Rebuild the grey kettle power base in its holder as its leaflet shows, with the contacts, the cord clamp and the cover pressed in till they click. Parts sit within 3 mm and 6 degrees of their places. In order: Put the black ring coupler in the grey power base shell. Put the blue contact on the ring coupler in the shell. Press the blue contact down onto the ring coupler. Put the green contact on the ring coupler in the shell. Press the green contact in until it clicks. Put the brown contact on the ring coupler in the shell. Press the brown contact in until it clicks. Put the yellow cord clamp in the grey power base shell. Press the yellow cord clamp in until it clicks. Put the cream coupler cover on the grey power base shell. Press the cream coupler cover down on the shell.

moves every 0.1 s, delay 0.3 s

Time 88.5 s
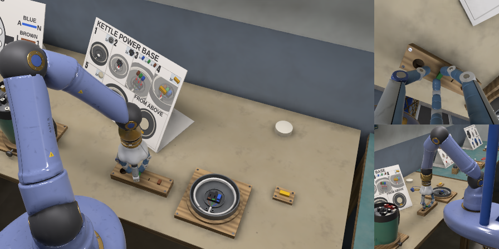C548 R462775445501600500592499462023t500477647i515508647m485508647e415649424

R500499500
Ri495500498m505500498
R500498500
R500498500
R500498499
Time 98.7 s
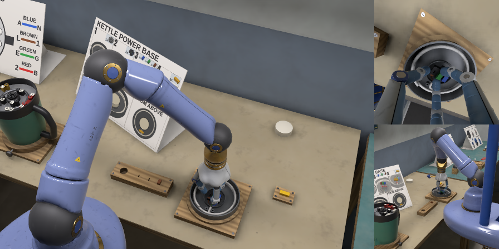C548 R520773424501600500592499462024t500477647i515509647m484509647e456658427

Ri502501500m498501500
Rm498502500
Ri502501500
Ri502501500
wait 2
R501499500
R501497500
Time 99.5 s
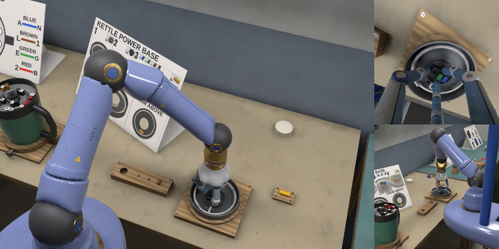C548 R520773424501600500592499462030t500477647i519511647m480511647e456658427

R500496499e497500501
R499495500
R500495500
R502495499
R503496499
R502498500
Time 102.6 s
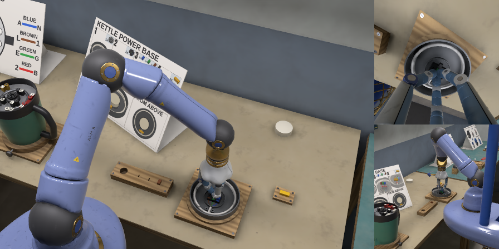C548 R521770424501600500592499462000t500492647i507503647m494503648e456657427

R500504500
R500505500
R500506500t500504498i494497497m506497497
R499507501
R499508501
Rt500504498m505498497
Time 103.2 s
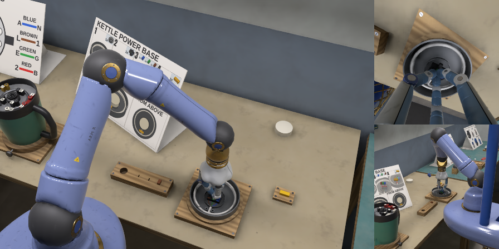C548 R521770424501600500592499461000t500492647i507503647m495502647e456658427

hold
hold
R499508500
Ri495498498
Rm506499498
Rt500503498i495498498
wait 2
R498506500
R498504501
R499502501m505499498
R499500500
R499498500
R500496500i496497497
hold
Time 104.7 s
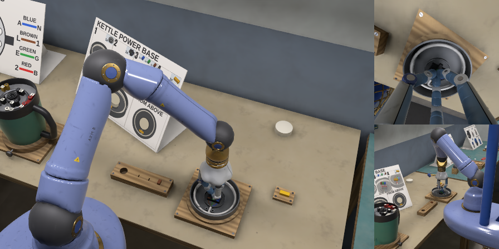C548 R521770424501600500592499462000t500491646i507503647m494503647e456657427

hold
hold
R500499500t500502499i497498498m503499498
R500497500t500495500i504502500m496504500
R500495500t500487500i512507500m487508500
R500495499t500485500i514508500m485509500
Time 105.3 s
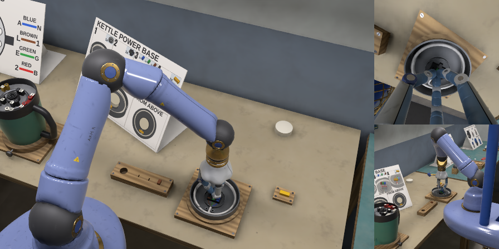C548 R521769424501600500592499462000t500491646i507503646m494503647e456657427

R500496499t500490500m489507500
R500497500m494503500
Ri502502500m498501500
hold
Ri499500500
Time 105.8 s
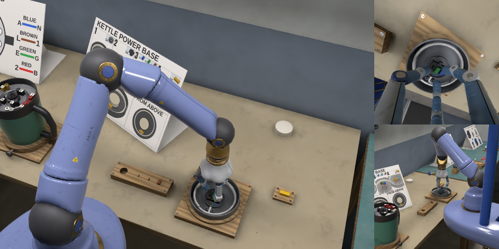C548 R521767424501600500592499462031t500476646i521511646m480512646e455656426

hold
Rt500501500m501499500
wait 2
R498493500
R496488501
R490490503
R485495505
R482498506
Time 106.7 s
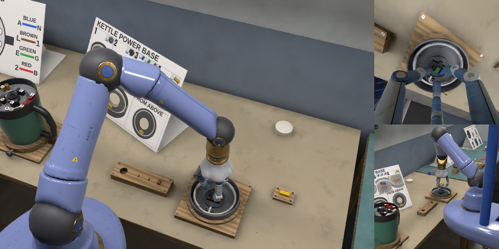C548 R520765424501600500592499462030t500477646i520511646m480512646e453654425

R480499506
R478500507e483496501
R477500507
R475500508
R474500508
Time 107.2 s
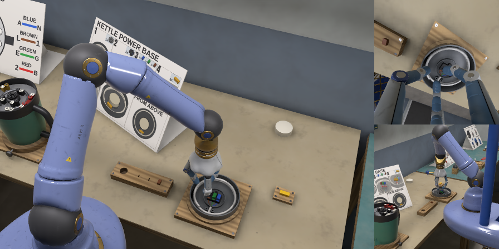C548 R511763427501600500592499462030t500477646i520511646m480512646e444650424

R473500508
R473501508
R473500509
R473500509
R474500508
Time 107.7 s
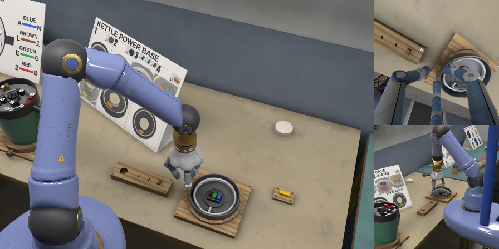C548 R497763432501600500592499462030t500477646i520511646m480512646e434647422

R476500507e483498497
R479504506
R482509507
R488513504
R495515501
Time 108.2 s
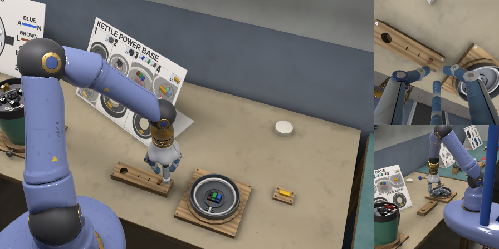C548 R483763437501600500592499462030t500477646i520511646m480512646e424645420

R499516501
R499514501
R500508500
hold
R500500500
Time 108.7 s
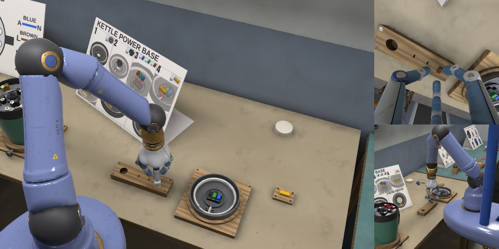C548 R478770438501600500592499462030t500477646i520511646m480512646e425648424

hold
R500500500
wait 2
R500501500
R501503500
R501504501
R500504501
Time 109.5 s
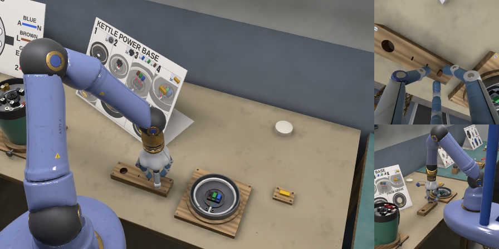C548 R478773439501600500592499462030t500477646i520511646m480512646e426649425

R500503500
R500503500
hold
hold
hold
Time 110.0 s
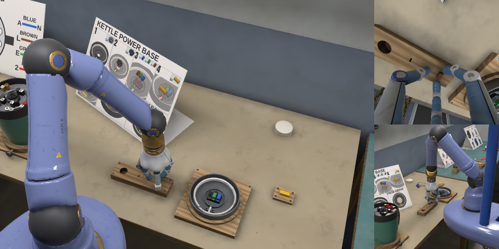C548 R478775439501600500592499462030t500477646i520511646m480512646e427650426

hold
hold
hold
R500499499
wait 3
Ri498499500m502499500
hold
hold
Ri498499500m502499500
hold
Ri498499500m502499500
Ri498499500m502499500
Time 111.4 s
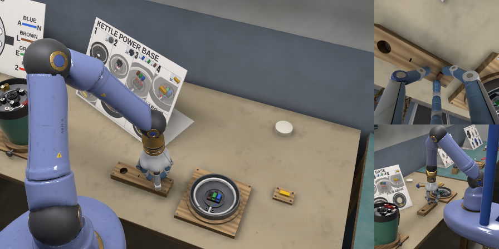C548 R478775439501600500592499462026t500477646i517510646m483510646e427650426

hold
Ri498499500m502499500
hold
Ri498499500m502499500
Rm502499500
Ri498500500
Ri498500500m502499500
R500499500m502498500
R500498500i497501500
R500498500m503498499
R500498500
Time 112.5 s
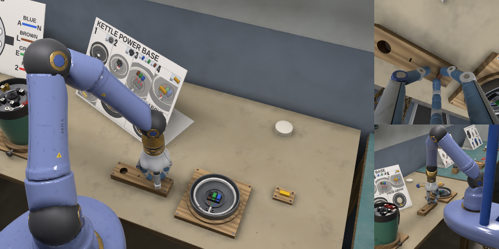C548 R478775439501600500592499462022t500477646i515508647m485508647e427650426

R500498500i497499499m503500498
hold
R500499500
hold
hold
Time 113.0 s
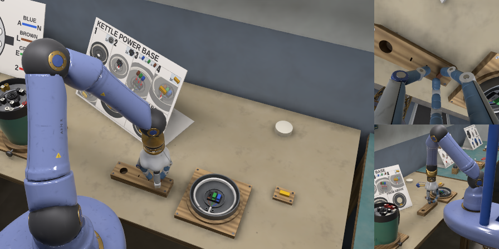C548 R478774439501600500592499462021t500477646i515509647m486507647e427649425

hold
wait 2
R500498500
R500497499
R500496499
R500497500
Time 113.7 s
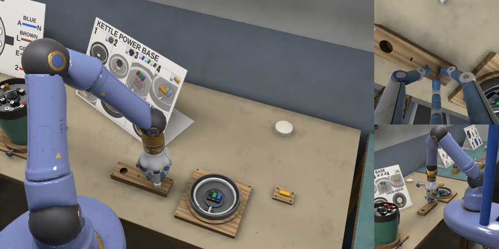C548 R478774439501600500592499462021t500477646i515509647m486507646e426649425

R500498500
R500499500
hold
hold
R500493500
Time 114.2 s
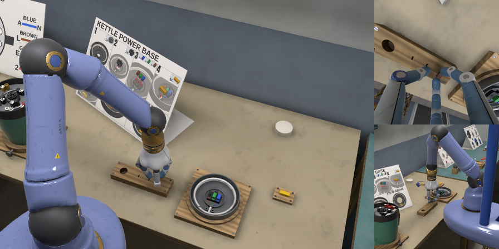C548 R478772438501600500592499462021t500477646i515509647m486507646e426648424

R500486500
R501483499
R503484499
R508486498
R514489496
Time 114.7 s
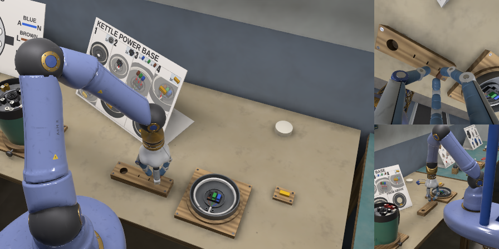C548 R478767438501600500592499462021t500477646i515509647m486507646e424646421

R519493494e508502502
R523496492e512504506
R525499492
R526500492
R526499492
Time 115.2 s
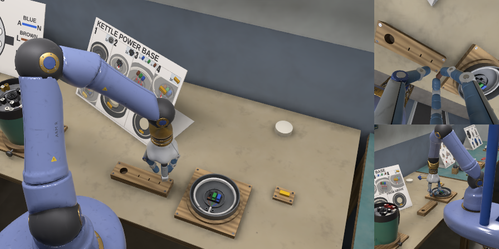C548 R487762436501600500592499462021t500477646i515509647m486507646e427645420

R526499492
R527500492
R527500492
R525499492
R524499492
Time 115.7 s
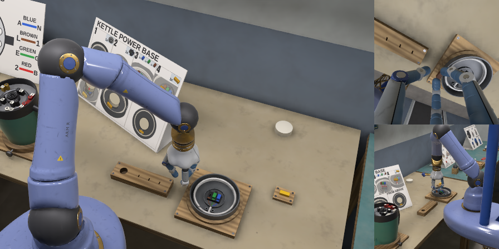C548 R501762431500600500592500462021t500477646i515509647m486507646e438648423

R522501493
R519503494
R515507495e512509506
R510511497
R505514499
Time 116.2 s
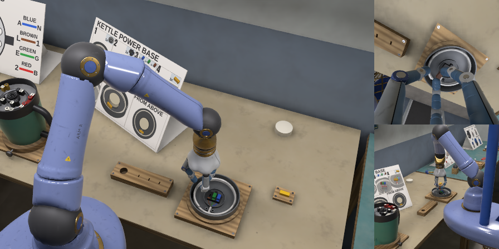C548 R514762427500600500592500462021t500477646i515509647m486507646e448651424

R501514500
R499508500
R499502500
R500500500
hold
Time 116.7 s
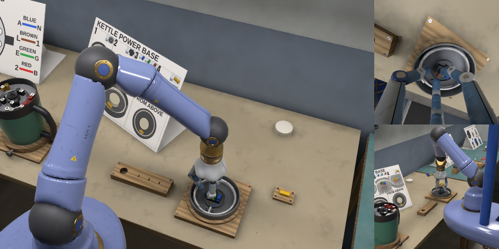C548 R517769426501600500592499462021t500477646i515509647m486507646e452655427

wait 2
R500500500500499500500
R500501500500498500500
R500501499500498500500
R500502499500498500500
R500502500500497500500
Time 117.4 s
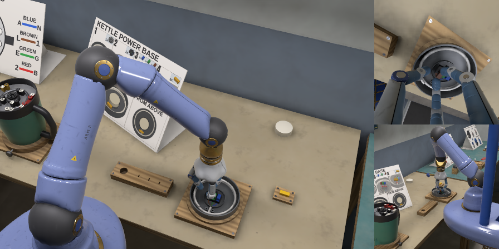C548 R517769426501600500593499463021t500477646i515509647m486507646e452655427

hold
R500500500500499500500
hold
hold
hold
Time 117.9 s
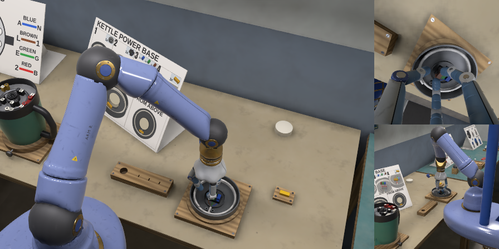C548 R517770426501600500594499467021t500477646i515509647m486507646e453655427

hold
R499500499
R499501499
hold
hold
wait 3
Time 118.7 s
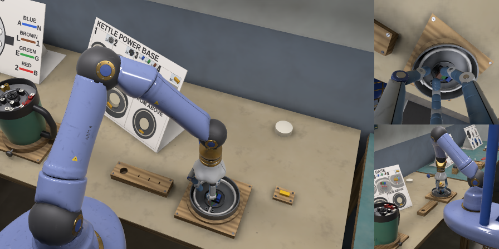C548 R516770425501600500594499467021t500477646i515509647m486507646e453655427

hold
hold
R500501501
hold
R500501500
hold
R500501500
R500501500
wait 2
